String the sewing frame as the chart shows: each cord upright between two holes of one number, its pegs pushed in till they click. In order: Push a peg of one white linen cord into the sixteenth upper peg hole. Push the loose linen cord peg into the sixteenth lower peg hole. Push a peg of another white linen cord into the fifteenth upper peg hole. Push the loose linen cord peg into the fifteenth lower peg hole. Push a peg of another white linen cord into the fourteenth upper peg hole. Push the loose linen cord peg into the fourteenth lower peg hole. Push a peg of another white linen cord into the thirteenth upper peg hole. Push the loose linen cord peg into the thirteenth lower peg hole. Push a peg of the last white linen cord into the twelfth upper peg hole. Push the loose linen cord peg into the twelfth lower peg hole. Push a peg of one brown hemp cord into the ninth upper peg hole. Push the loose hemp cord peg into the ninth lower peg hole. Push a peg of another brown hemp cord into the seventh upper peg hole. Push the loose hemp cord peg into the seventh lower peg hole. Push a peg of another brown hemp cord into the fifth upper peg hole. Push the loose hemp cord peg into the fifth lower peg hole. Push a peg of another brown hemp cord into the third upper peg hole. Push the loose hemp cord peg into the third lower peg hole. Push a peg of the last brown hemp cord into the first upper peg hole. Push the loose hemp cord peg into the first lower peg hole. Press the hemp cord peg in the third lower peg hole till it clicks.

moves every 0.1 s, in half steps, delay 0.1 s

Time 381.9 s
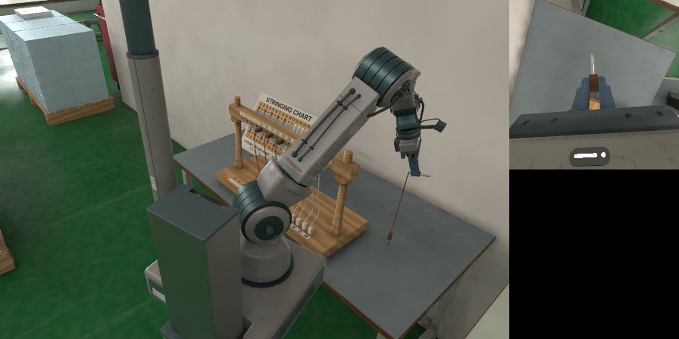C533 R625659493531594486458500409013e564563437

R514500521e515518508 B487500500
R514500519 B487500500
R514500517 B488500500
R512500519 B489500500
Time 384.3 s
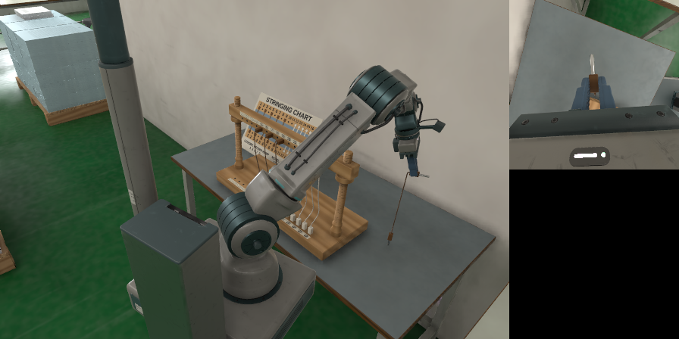C533 R623659492531594486458500409013e562569432

R478500480500494500500
R471502475500494500500
R462498470500494500500
R458496464500494500500
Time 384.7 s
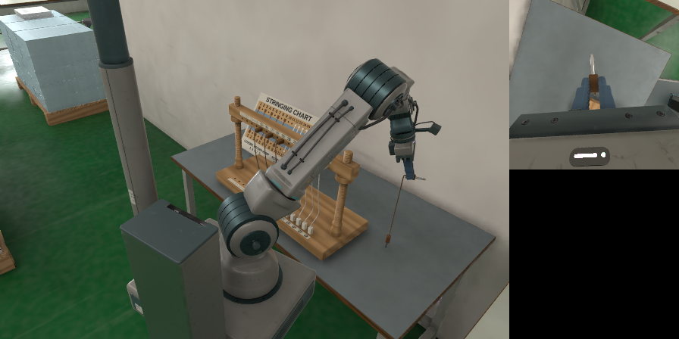C533 R619659488532594487462500408013e559566429

R451498459500492502500
R447500454500490502500
R442498448500488500500
R438498447498488500500
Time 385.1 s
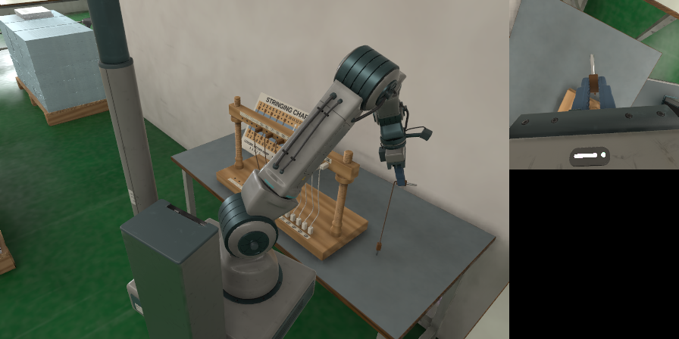C533 R608659479533594489468500405013e552557423

R435498445498488502500
R434500447500486502500
R430502451500486500500e442464468
R427500458500486500500
